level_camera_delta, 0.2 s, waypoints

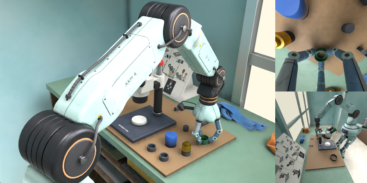R 245 669 972, 0 100 0, 72 0 69, 32, tips 0 -24 146, 20 12 145, -21 12 146. Base. Camera 701, 0 44 90, 100 -1 0

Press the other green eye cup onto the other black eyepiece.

R500493500500500500485t500520490i476485485m525484485 B500500500
